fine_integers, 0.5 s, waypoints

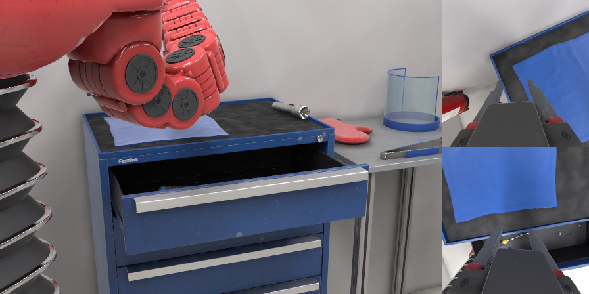R 675 55 1050, 15 4 -99, 50 -86 4, 57. L 757 391 1065, 35 18 -92, 44 -90 -1, 56. Camera -561 -686 1399, 85 43 -30, 45 -89 -1
67463,5535,105009,-30192,-8213,-2455,5700,75684,39054,106549,-29076,-6668,-5880,5580

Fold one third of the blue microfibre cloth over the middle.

64378,15919,102849,-28338,-11500,-3416,5300,79323,39259,103136,-27745,-8234,-7514,5280
